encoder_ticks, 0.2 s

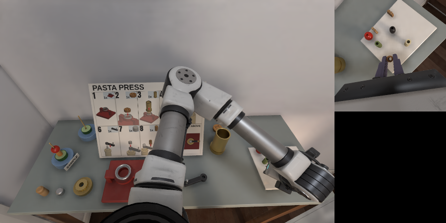R joints 25 98 103 128 122 81 -106, 327 -463 877, 30 -41 -86, -80 -60 0, 16. Torso joints 645. Base. Camera 245 -28 1436, 64 -24 -73, -35 -94 0
2328,3159,3223,3509,3442,2975,845,16,645,0,0,2048

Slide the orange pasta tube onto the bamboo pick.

2289,3201,3167,3534,3380,2979,870,13,645,0,0,2048
